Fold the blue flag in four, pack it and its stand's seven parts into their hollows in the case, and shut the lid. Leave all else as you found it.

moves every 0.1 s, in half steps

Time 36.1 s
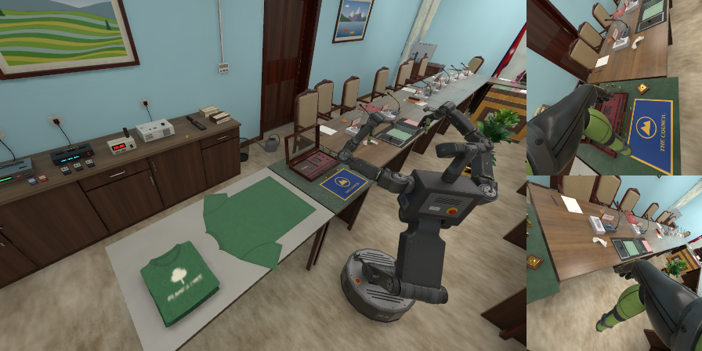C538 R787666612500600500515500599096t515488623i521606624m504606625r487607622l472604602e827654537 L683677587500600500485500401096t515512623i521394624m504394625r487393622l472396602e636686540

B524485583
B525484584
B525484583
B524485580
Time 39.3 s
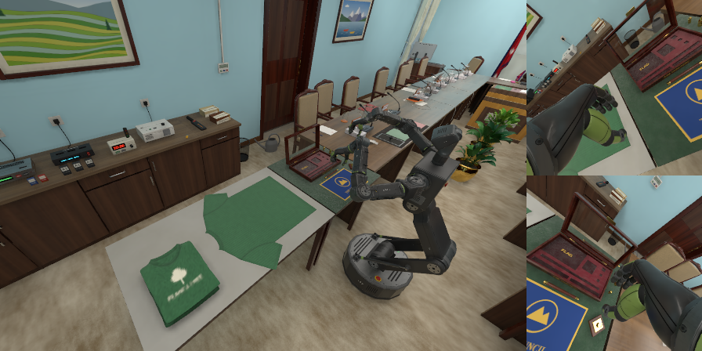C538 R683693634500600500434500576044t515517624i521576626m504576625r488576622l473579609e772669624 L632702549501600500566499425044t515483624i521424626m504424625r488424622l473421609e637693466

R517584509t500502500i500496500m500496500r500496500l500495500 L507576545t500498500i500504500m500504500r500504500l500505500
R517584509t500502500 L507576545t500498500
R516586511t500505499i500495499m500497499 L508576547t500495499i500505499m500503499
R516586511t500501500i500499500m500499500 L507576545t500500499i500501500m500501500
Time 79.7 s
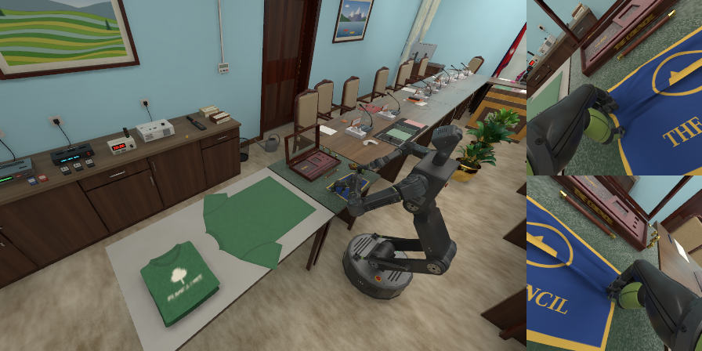C538 R715783620499600500434499575000t514541625i522551626m504548625r487547622l472549609e801715629 L656782568500600501566500425033t515477624i521429625m504429625r487429622l472427610e645730477

Lt500499500
L502498499t500509500i500490500m500490500r500490500l500490500
Rm501490494 L504498495
L507498492
L508500491
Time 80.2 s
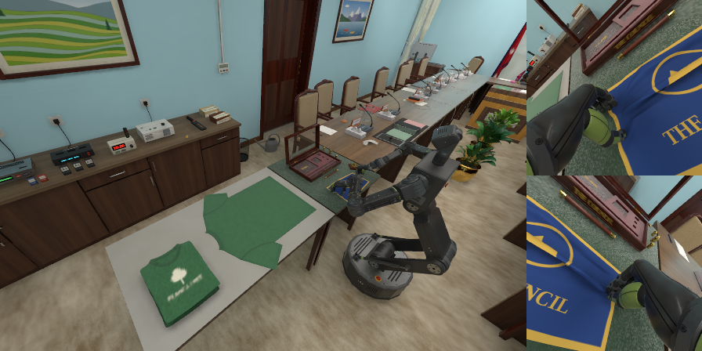C538 R715783620499600500434499575000t514542625i522551626m505549626r487547622l472549609e801715629 L656782567500600501566500425051t515485624i521420625m504420625r487419622l472418610e645730476

L507502492
L504506495501500502500
L503506498
hold
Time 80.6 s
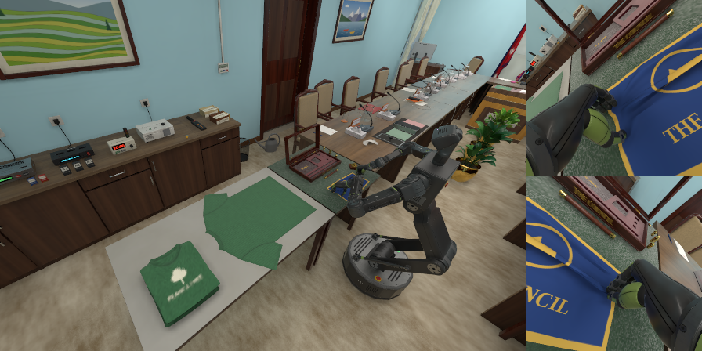C538 R715783620499600500434499575000t514542625i523551626m506549626r487547622l472549609e801716629 L657783566499600501566501425052t515486624i521420625m504419625r487419622l472418610e646731475

hold
hold
L500504500t501495500i500505500m500505500r500505500l500503500
hold
L498504501i500505500m500505500r500505500l500503500
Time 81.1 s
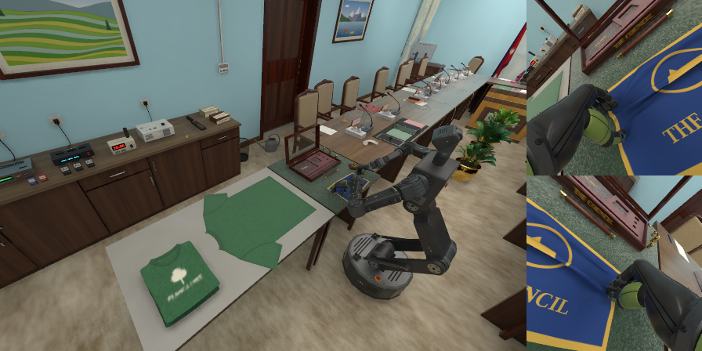C538 R715783620499600501434499575000t514542625i523551626m506549626r487547622l472549609e801716629 L657783566500600501566501425047t515485624i521423625m504424625r487423622l472420610e646731475

Li500505500m500505500r500505500l500503500
L498504501t500495500i500505500m500505500r500505500l500503500
L498504501t500500501i500505500m500505500r500505500l500503500
L497504502i500505500m500505500r500505500l500504500
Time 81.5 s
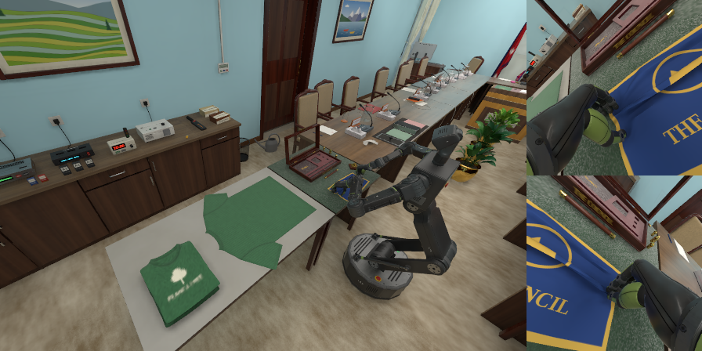C538 R715783620499600501434499575000t514542625i523551626m506549626r487547622l472549609e801716629 L657783567500600501566501425042t515486625i521429625m504430625r487430622l472424610e646731476

Lt500499500i500505500m500505500r500505500
Li500505500m500505500r500505500l500504500
Li500505500m500505500r500505500l500504500
Li500506500m500505500r500505500l500504500
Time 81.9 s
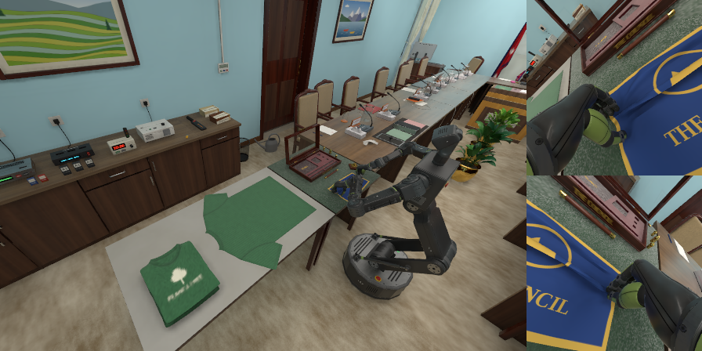C538 R715783620499600500434499575000t514542625i523551626m506549626r487547622l472549609e801716629 L656783567500600501566501425037t515487624i521434626m504436625r487436622l472429610e646731476

Li500506500m500505500r500505500l500505500
Li500507499m500505500r500506500l500505500
Li500508499m500505500r500506500l500506500
Li500508499m500505500r500506500l500506500
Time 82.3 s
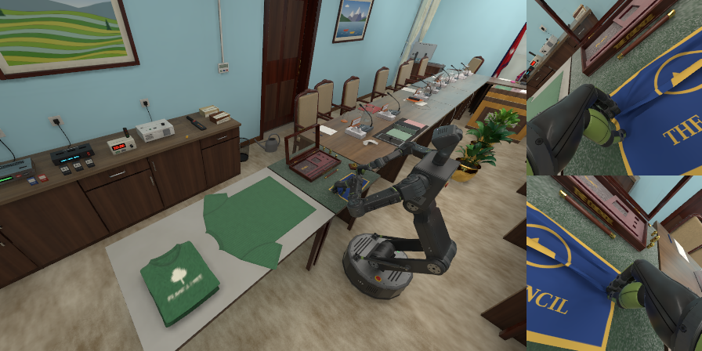C538 R715783620499600500434499575000t514542625i523551626m506549626r487547622l472549609e801716629 L656783567499600501566501425028t515485624i521442625m504442625r487443622l472436610e646731476

Li500505500m500505500r500506500l500506500
Li500505500m500505500r500506500l500506500
Li500505500m500505500r500506500l500506500
L502504499i500506499m500505500r500505500l501506500
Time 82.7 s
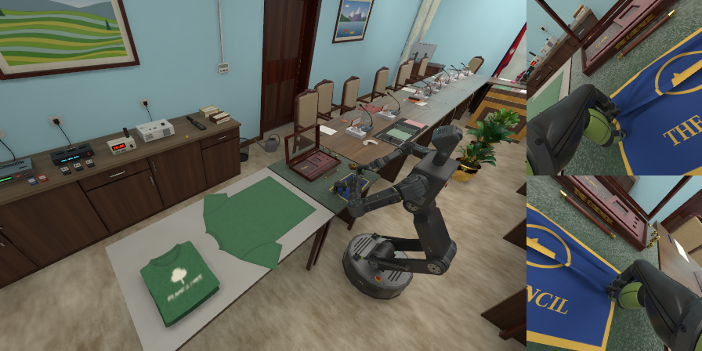C538 R715783620499600500434499575000t514542625i523551626m506549626r487547622l472549609e801716629 L656783567499600502566502425023t515485624i521446626m504449626r487451622l472444610e646731476

Li500507499m500505500l501506499
Lt500492499i500503499m500501499l500506499
Lt501484499i499504499m500502499
Lt502477496i499507497m500503498
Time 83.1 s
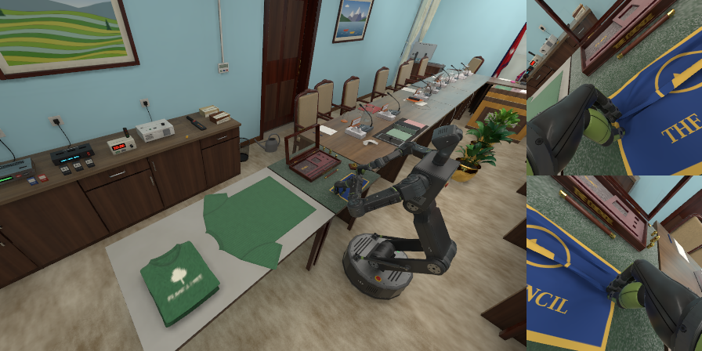C538 R715783620499600501434499575000t514542625i523552626m506549626r487547622l472549609e801716629 L657783567500600501566501425010t515478624i521452625m504452625r487453622l472451609e646731476

Lt502474495i499510496m500505498
Lt502481495i499509496m501506498
hold
Lt501484495
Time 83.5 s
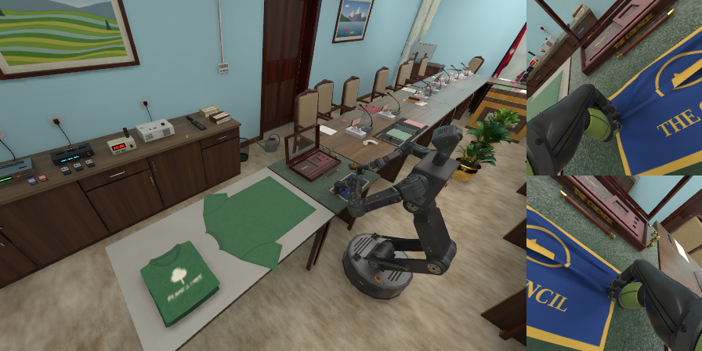C538 R715783620499600500434499575000t514542625i523552626m506549626r487547622l472549609e801716629 L657783567500600501566501425000t515468623i520454624m505457623r487453622l472451609e646731476

Li500510496
L499500498t503478492i499513494m500504498
R503500500 L499498498t504470487i497516492m500506497
R501494502 L498492501t504469486
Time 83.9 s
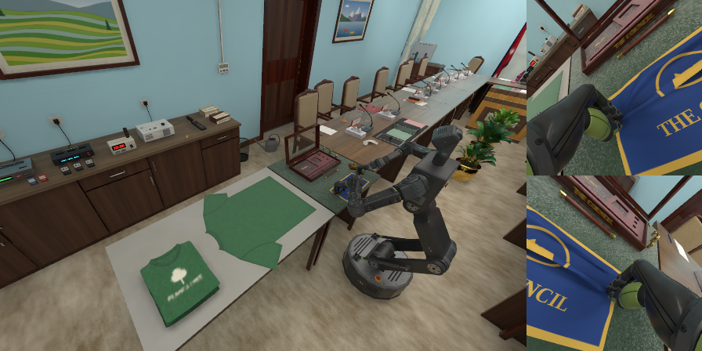C538 R715783620500600500434499575000t514542625i523552626m506549626r487547622l472549609e801715629 L656783567500600501566501425000t515467623i522455624m505457623r487453622l472451609e646731476

R500486500 L498484501t504469486
R500478500 L500478503i497517491
R500472500 L497474502t505469486
R498468501 L496470505
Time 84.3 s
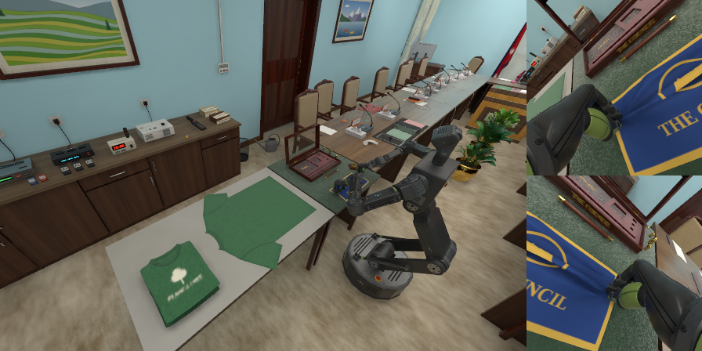C538 R715778620499600501434499575000t514542625i523552626m506549626r487547622l472549609e802714629 L655778568499600501566501425000t514466623i521454624m504457624r487453622l472451609e645729476

R497468502 L495470504
R496472505 L495472504t505469486
R496472505 L494472505
R495470504 L495472506
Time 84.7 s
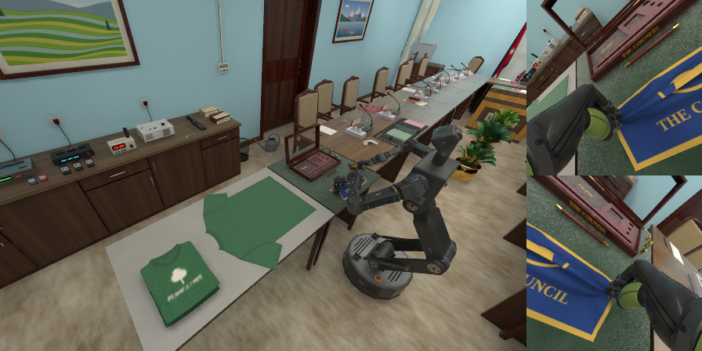C538 R714772621499600501434499575000t514542625i523552626m506549626r487547622l472549609e802711630 L654773569499600501566501425000t514466623i521454624m504457624r487453622l472451609e644727477

R497474502 L496474505m501506496
R498480504 L498478504
R500486503 L498484504
R500492503
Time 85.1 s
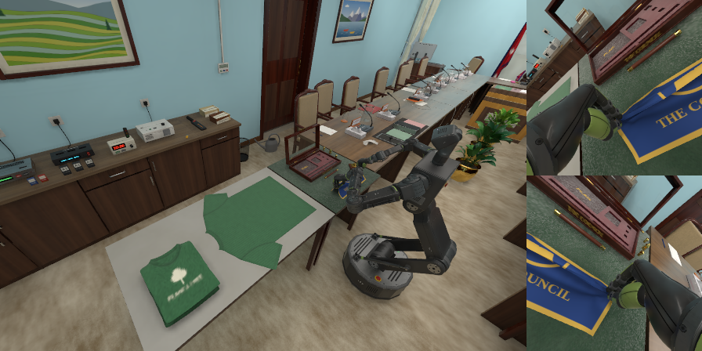C538 R713769622500600501434499575000t514542625i523552626m506549626r487547622l472549609e801709630 L653769570499600501566501425000t514465623i521453624m505456624r487453622l472451609e643726479

L500496500
hold
R502498499
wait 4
R500494500 L500494500
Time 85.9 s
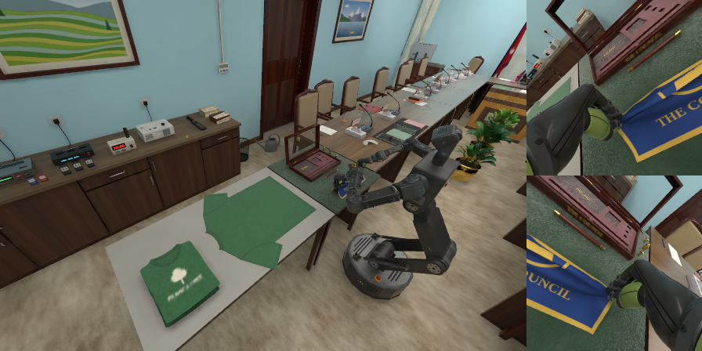C538 R713769622500600501434499575000t514542625i523552626m506549626r487547622l472549609e801708630 L653769570499600501566501425000t514465623i521453624m505456624r487453622l472451609e643726479

R500488503 L498488501
R495476506 L494476505
R490468510 L489468509e492482509
R485462514 L487462513
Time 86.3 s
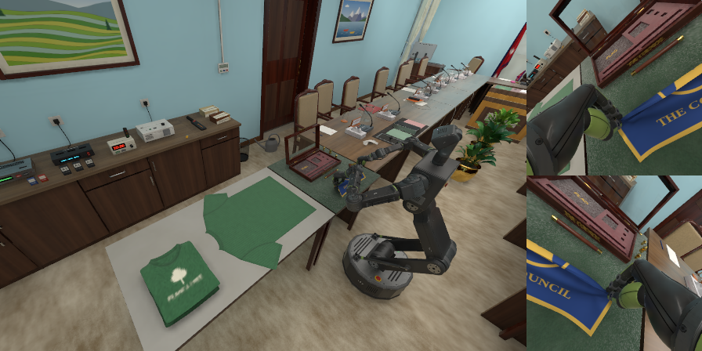C538 R711764624500600501434499575000t514542625i523552626m506549626r487547622l472549609e801706631 L651763572499600501566501425000t514465623i521453624m505456624r487453622l472451609e642723480

R482460519 L482460516
R479462521 L480462520
R477466525 L477464525
R475472527 L474470528
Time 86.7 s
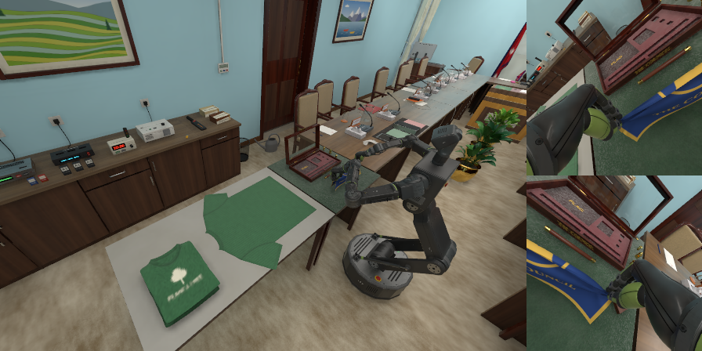C538 R706756630500600500434499575000t514542625i523552626m506549626r487547622l472549609e798703632 L646756577500600501566501425000t514465623i521453624m505456624r487453622l472451609e641720484

R474476528 L472474529
R470478530 L470480530
R470482530 L470484530
R475486530 L474488528
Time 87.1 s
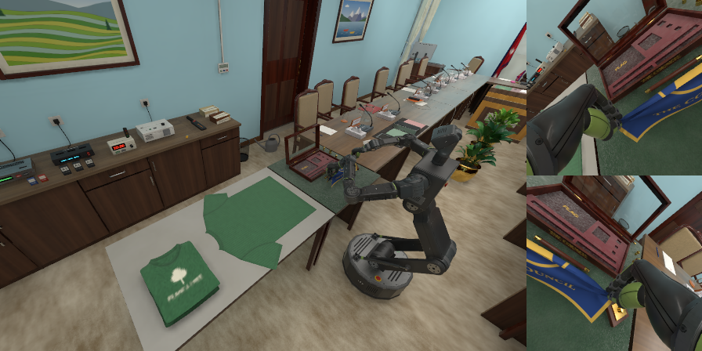C538 R700752637500600500434500575000t514542625i523552626m506549626r487547622l472549609e793700632 L639752584500600501566501425000t514465623i521453624m505456624r487453622l472451609e641718490

R478492524 L478490524
R486496518 L485494517
R491498512 L492496509
L498498504
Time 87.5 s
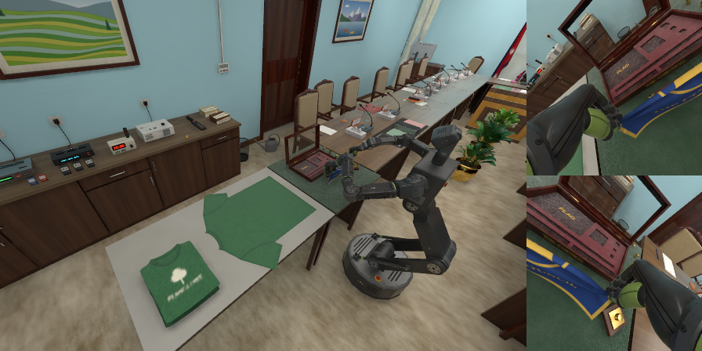C538 R696752641500600500434499575000t514542625i523552626m506549626r487547622l472549609e790700631 L636752588500600501566501425000t514465623i521453624m505456624r487453622l472451609e641718494

L500498500
R502498499
hold
hold
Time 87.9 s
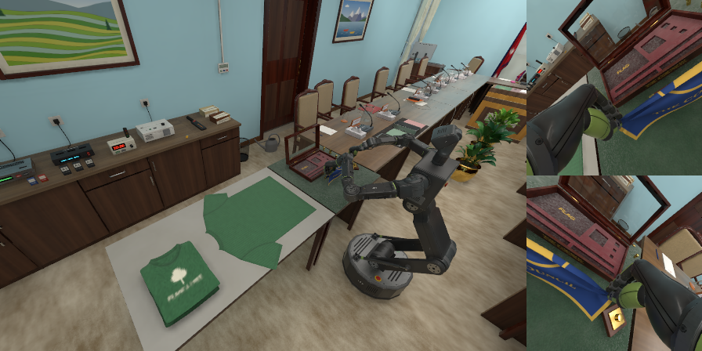C538 R696752641500600501434499575000t514542625i523552626m506549626r487547622l472549609e790700631 L636752588499600501566501425000t514465623i521453624m505456624r487453622l472451609e641718494

hold
hold
hold
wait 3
R503500498502500503500 L503498498502500503500
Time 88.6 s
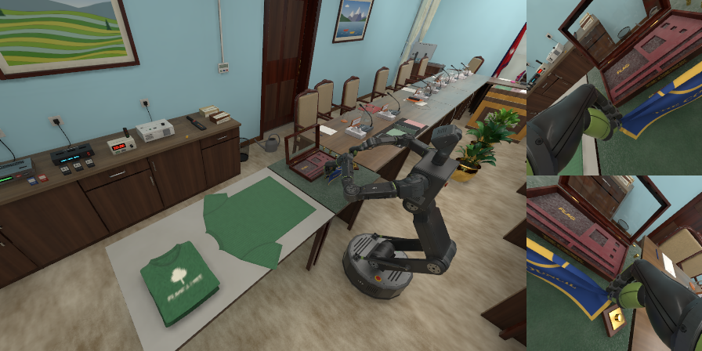C538 R696752641499600501434499575000t514542625i523552626m506549626r487547622l472549609e790700631 L636752588499600501566502425000t514465623i521453624m505456624r487453622l472451609e641718494

R503502498505500504500 L503502498506500505500
R503508498509500505500 L505506496510500507500
R504514495512500509500 L504510495514500512500e501508479
R505520494513500513500 L502516493517498515500
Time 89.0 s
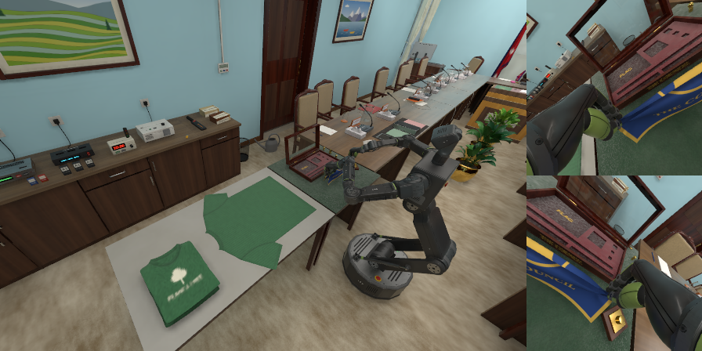C538 R697754640494599508434490575000t514542625i523552626m506549626r487547622l472549609e792702631 L636754588492599510566513426000t514465623i521453624m505456624r487453622l472451609e641719490

R504524492514500515500 L505520494518498517500
R508528491511500511500 L508524494517500515500
R512530486508500507500 L510526493514502512500
R517526479 L513526487508500507500
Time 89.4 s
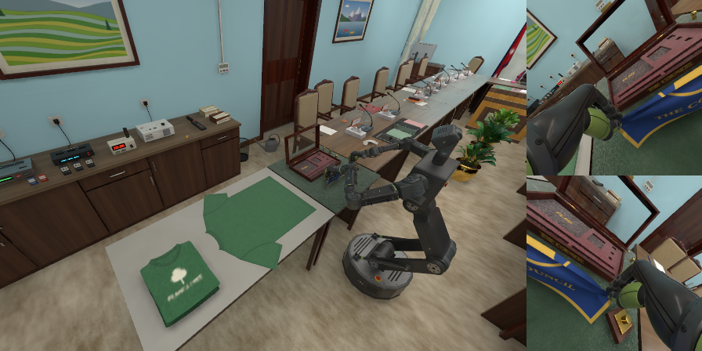C538 R698761638487598515435480574000t514542625i523552626m506549626r487547622l472549609e795707631 L638759586482596521564528428000t514465623i521453624m505456624r487453622l472451609e643724484

R522520476501500502500 L517522482
R525514476 L521518479
R527512476 L522516476
R526512475 L522514473
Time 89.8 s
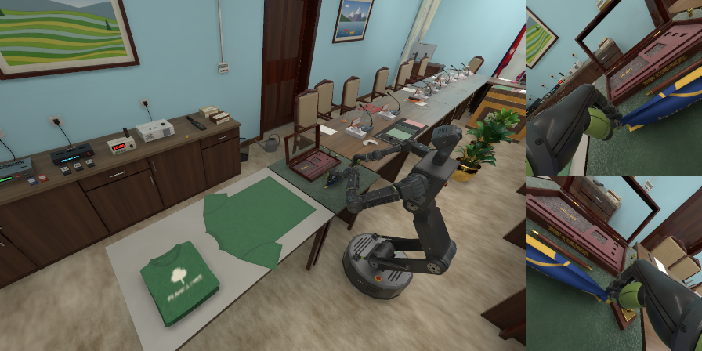C538 R703765633486598515435480574000t514542625i523552626m506549626r487547622l472549609e799710630 L642764582482596521564528429000t514465623i521453624m505456624r487453622l472451609e644727480

R522514476i496477489 L524514472
R520514477498500497500 L524516472
R520514477494500492500 L523516475497500500500e501502484
R520514474491500492500 L523516475e499500486
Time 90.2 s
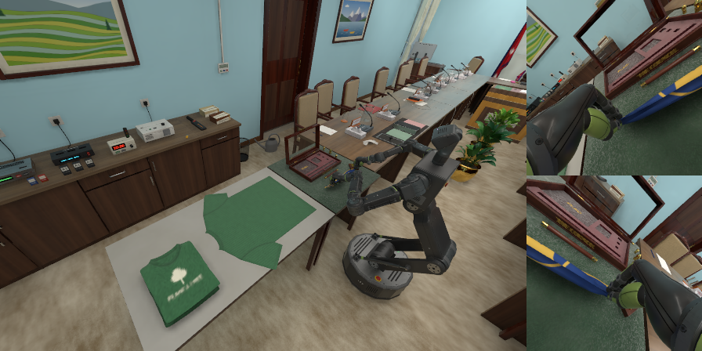C538 R708768628490599512435484574000t514542625i522552626m506549626r487547622l472549609e801711630 L647767576482596520564527428000t514465623i521453624m505456624r487453622l472451609e645728476

R522514476490500490500e501494502 L523514475499500498500
R521514479490500490500 L525514473498500497500
R521514479491500492500 L522514473498500497500
R522516476494500495500 L523516475
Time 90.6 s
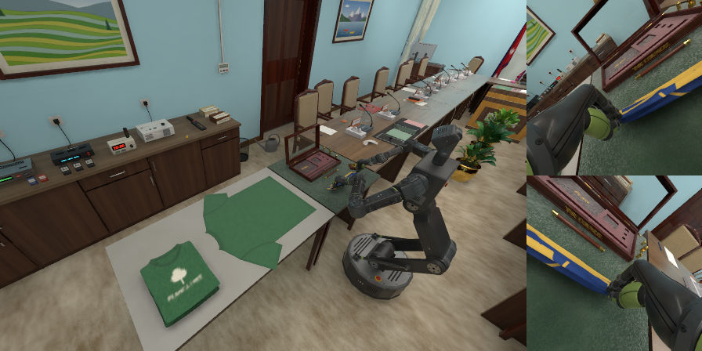C538 R712772623496600505434493575000t514542625i522552626m506549626r487547622l472549609e801711630 L651771570484597519565525428000t514465623i521453624m505456624r487453622l472451609e645729472

R522514476496500498500 L526518475499500498500
R522514476 L525518473
R523516475499500498500 L522518473
R522516473 L520516474
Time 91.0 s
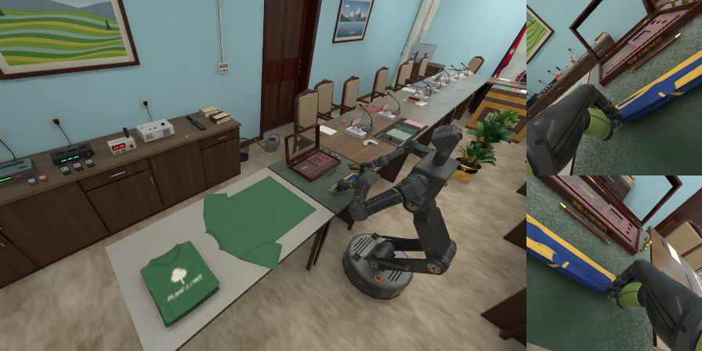C538 R717776617497600504434495575000t514542625i522552626m506549626r487547622l472549609e803713629 L656775565484597519565525428000t514465623i521453624m505456624r487453622l472451609e647731468

R520516474 L523516475
R519514478 L520516477
R515512483 L517514482
R511508489 L513510487
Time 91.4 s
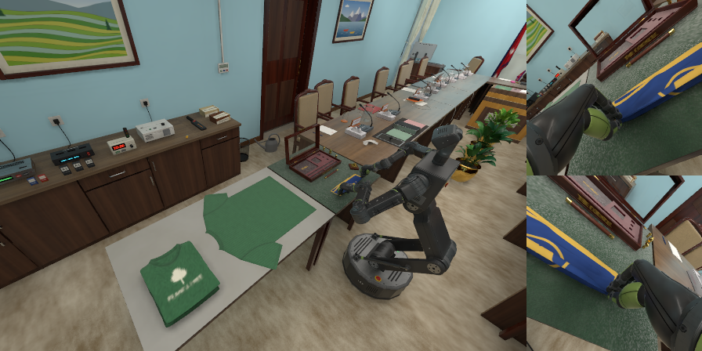C538 R720779613497600504434495575000t514542625i522552626m506549626r487547622l472549609e805715628 L661779560484597519565525428000t514465623i521453624m505456624r487453622l472451609e649732465

R510506493 L508506491
R505502496
hold
L502498499
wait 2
R502498499 Lt504470487
Rt504528487i497484493m499495496r500504500l499504500 Lt503476491i498512494m499502498r500496500l499496501
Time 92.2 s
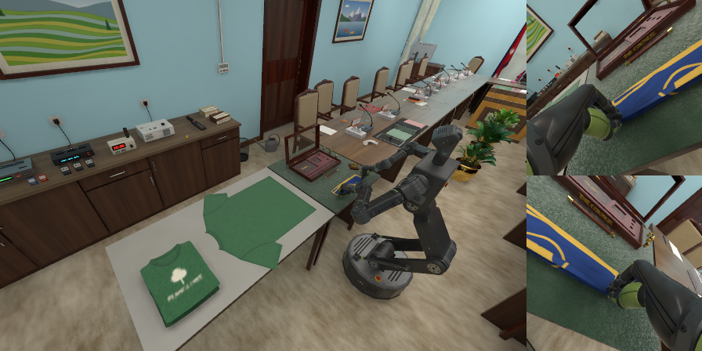C538 R721779612497600504434495575000t514542625i522552626m506549626r487547622l472549609e805716628 L661780560484597519565525428000t514465623i521453624m505456624r487453622l472451609e649733464

Rt502506496i499500498m498508499r500511500l498513501 Lt502493498i500495500m499488501r499485501l499491501
Rt501486499i499515500m499517499r499519500l499520501 Lt500508501i499481501m499480501r500477502l500480501
Rt501480500i499517499r500515500l501518500 Lt500514502i499478501r500485500
Rt501480501i499516499m500514500r501509499l502509499 Lt500515502i499482500m500485501r501492498l501490499
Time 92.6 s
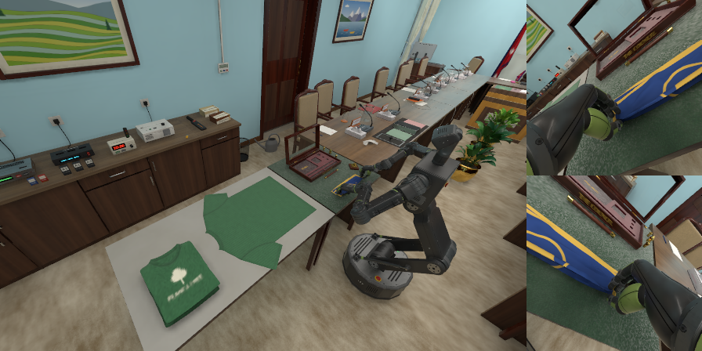C538 R721780612497600504434495575017t515532624i521564626m504564625r487565622l471568610e805716628 L661780560484597519565524428018t515470624i522437626m504438625r487433623l471433610e649733464

Rt500491501i500507500m500507501r501506500l501504499 Lt500507500i499493499m500492500r501497498l501495499
Rt500498500i500501500r500504500 Lt500502500i499499500m500496500
hold
Rt500501500m500499500 Lr500499500l500499500
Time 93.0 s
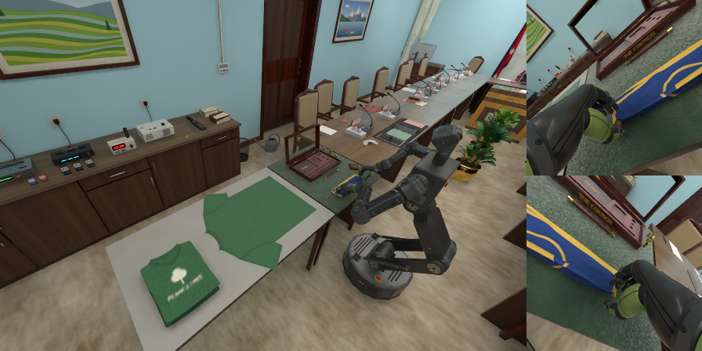C538 R721780612497600504434495575032t515523624i521570625m504570625r487570622l472572609e805716628 L661780560484597519565525428032t515477625i521430626m504430625r488430621l472428609e649733464

Rm500499500 Lt500499500
R502496496 L503496498
R504492495 L505492496
R507484492 L508484494
R508478491 L510476493
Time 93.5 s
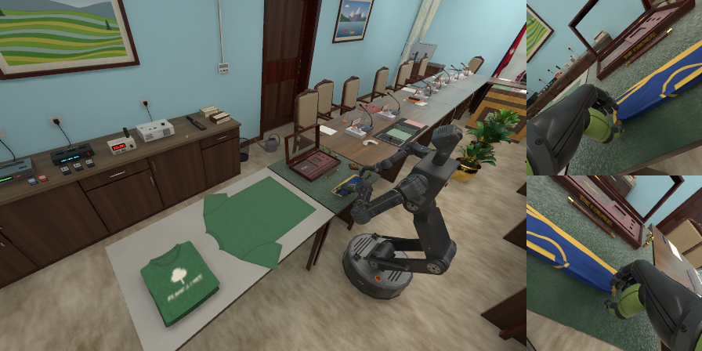C538 R722778611497600504434495575031t515524624i521570625m504570625r487570622l472572609e806715628 L662778559484597519565524428031t515476624i521430626m504430625r488429621l472428609e649733464

R507470492 L507470492497500500500
R505464496 L505464494e488482507
R504462499499500498500 L505462494495500496500
R504460499 L505462496492500493500
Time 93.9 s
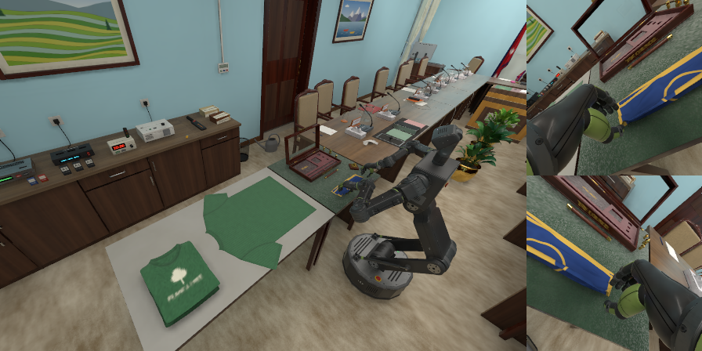C538 R723771611497600503434496575031t515524624i521570625m504570625r487570622l472572609e807712629 L663771558485598516565522427031t515476624i521430626m504430625r488429621l472428609e647729465

R503460498498500497500 L504462495492500493500
R500462497498500497500 L504462495491500492500
R499464498496500498500 L500464497491500492500
R500468500496500498500 L500468500492500493500
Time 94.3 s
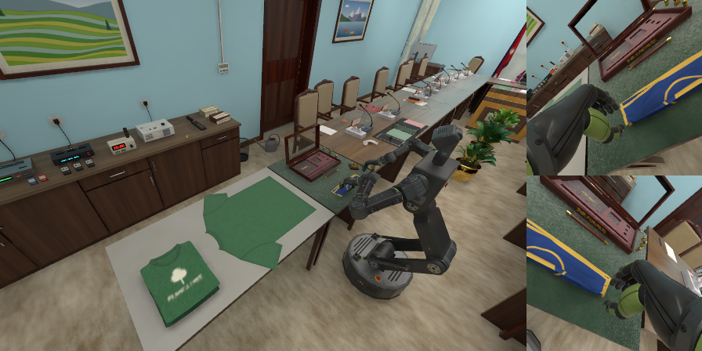C538 R723763610499600501434499575031t515524624i521570625m504570625r487570622l472572609e806708630 L664763557491599510566513426031t515476624i521430626m504430625r488429621l472428609e644726468

R500476500 L502476499494500495500
R502486499499500498500 L503484500
R502492499 L503490500499500498500
L502496499
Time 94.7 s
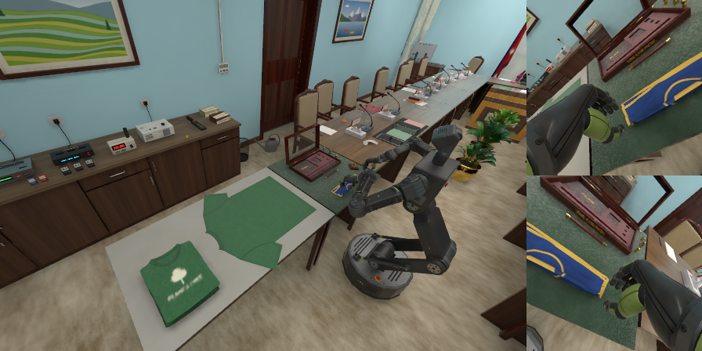C538 R723760610500600500434500575031t515524624i521570625m504570625r487570622l472572609e806706631 L664760557494600507567509426031t515476624i521430626m504430625r488429621l472428609e643724470

hold
hold
R497500500 L500502503r500501500
R493504500 L499506508499500498500
R484512502 L499512518498502497500
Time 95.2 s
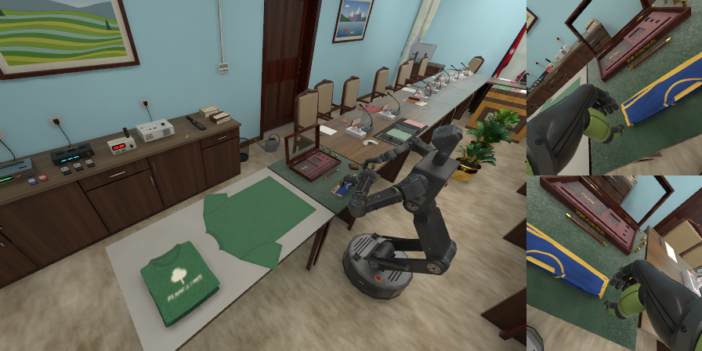C538 R722760611500600500434500575031t515524624i521570625m504570625r487570622l472572609e805706631 L664761558495600506567508426031t515476624i521430626m504430625r488430621l472428609e644725470

R475518504 L500516526496502495500
R468522504499500498500 L498520530495500496500
R466524506 L497524532495500496500
R468528507 L498528534494500495500
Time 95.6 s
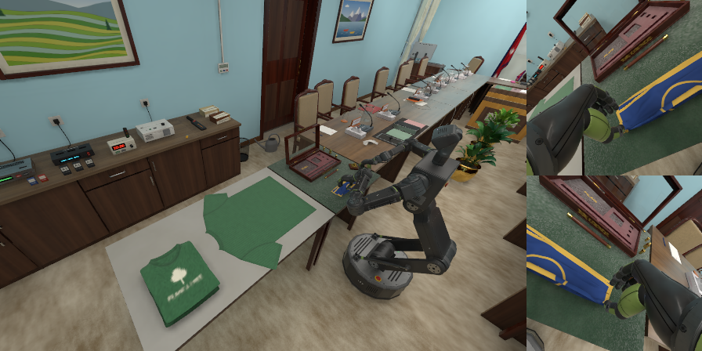C538 R715765612501600499434502575031t515524624i521570625m504570625r487570622l472572609e799709630 L663766564498600503566503425031t515476624i521430626m504430625r488430621l472428609e644728477

R469528506500500500500 L499528531494500495500
R474530505 L501530527496500495500
R475534504500500500500 L500534523498500497500e506510521
R480538500 L501538517e505510516
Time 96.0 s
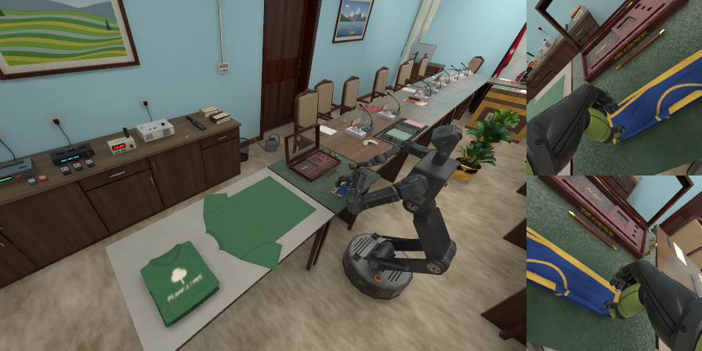C538 R709773613502600499434502575031t515524624i521570625m504570625r487570622l472572609e793713629 L663773570502600498566498425031t515476624i521430626m504430625r488430621l472428609e646731483

R487538500 L501538514
R490536500 L503538510
R493532500500500500500 L502530509
R497524500 L501520504
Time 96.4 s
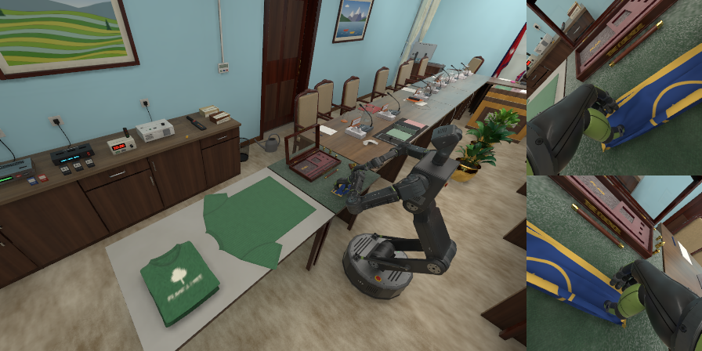C538 R706781614502600498434503575031t515524624i521570625m504570625r487570622l472572609e790717628 L663781573502600498566498425031t515476624i521430626m504430625r488430621l472428609e648734485

R502514499 L501514502
R502504499
Li501500500
hold
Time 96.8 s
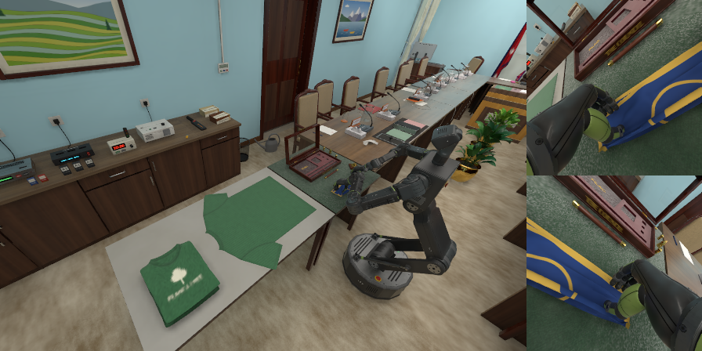C538 R706783614502600499434502575031t515524624i521570625m504570625r487570622l472572609e790718628 L663783574501600499566498425031t515476624i521431625m504430625r488430621l472428609e648735485

Ri501499500
hold
Rt500494500i501506500m500506500r500506500l500506500 L503502498t500506500i501493500m500494500r500494500l500494500
R506502495i500507500m500508500 L505502494i501492500m500492500
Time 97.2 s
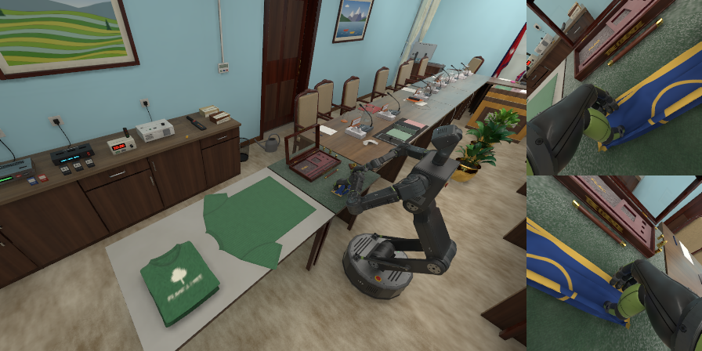C538 R706783614502600499434502575036t515521624i521571625m504572625r487574622l472575609e790718628 L663783574501600499566498425036t515479624i521429625m504428625r488427621l472424609e648735485

R508502491i500508501m499508500 L508502491i500491500m500492500r500495500
Ri500506501 L505502494m500494501
Rm500503500 Li500495501
Ri500504500m501500500
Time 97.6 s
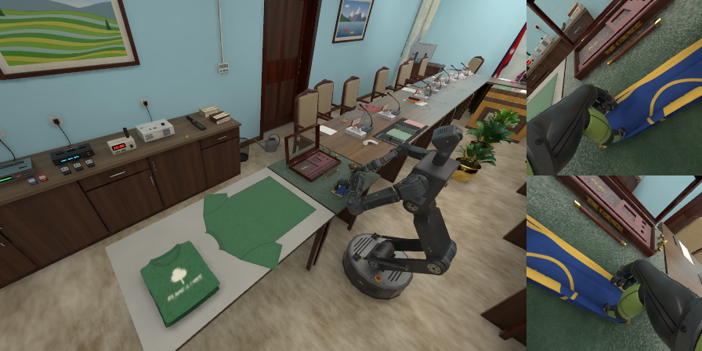C538 R707783613502600499434502575044t515518624i521576625m504578625r487576622l472578609e791718627 L664783573501600499566498425044t515482624i521424625m504423625r488424621l472422609e648735484

Rm500498500
Lm500498501
Rt500496500i500508500m500503500r500504500l500505500 Lt500504500i500493500m500495501r500496500l500496500
R505502496t500494500i500511500m500506500r500506500l501506500 L504504495t500506500i500489500m500491501r500494500l500495500
R510502493i500511500m500507500l501505500 L507504492i500489500l500495500
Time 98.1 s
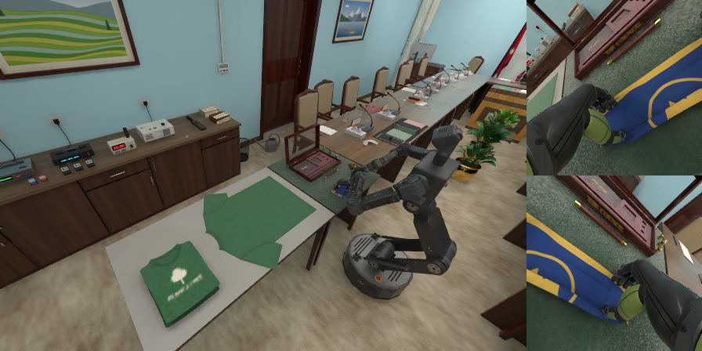C538 R707783612502600499434502575053t515514624i521582625m504581625r487581622l472583609e791719627 L664783572501600499566499425053t515486624i521417625m504420625r488419621l472418609e648735484

R508502494m500505501l500502500 L507504492i501492500m499492500r500497500
Lm499494500
Ri501502500 L500504497t500501500i501498500
Ri501500500 Lt500499500i500496500m500495501r500501500l500501500
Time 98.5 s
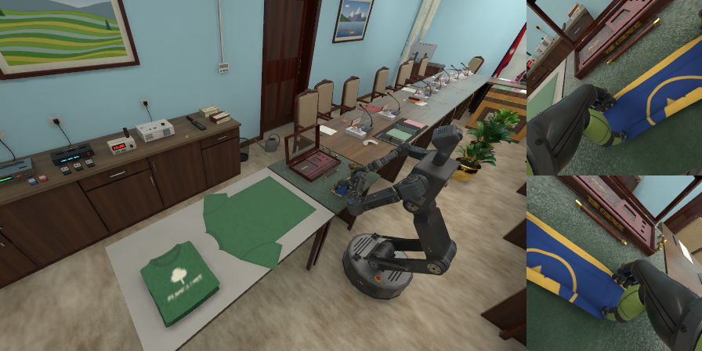C538 R708783612502600499434502575058t515512624i521587625m504583625r487582622l472584610e791719627 L665783572501600499566499425058t515488624i521414625m504415625r488418621l472416609e648735483

Ri500498500 Lt500494500i500501500m500500501r500502500l500502500
Rt500503500i500501500r500497500l500497500 Lt501489499i500505500m500503500
R505502496t500502500i500501500r500498500l500498500 L504504495t500493499i500504500m500502500
R510500493t500498500m500503500r500503500l500503500 L507502490t500503500i500501500m500499500r500496500l500496500
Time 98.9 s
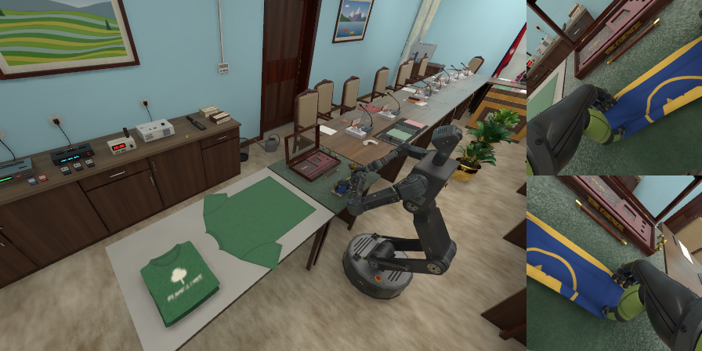C538 R708783611502600499434502575057t515514624i521587625m504584625r487580622l472582610e791719627 L665783572501600499566499425049t515479624i521415625m504416625r488419621l472417609e648735483

R510502493t500493500i500501500m500504500r500507500l500508500 L509502488t500513501i500497500m500496500r500493500l501495500
R506502495t500492500m500503500r500508500l501505500 Lt500514500i500497500m500496500r500493500l501494500
Rm500502500l501501500 Li500498500
Rr500502500l500501500 Li500499500m500498501l500498500
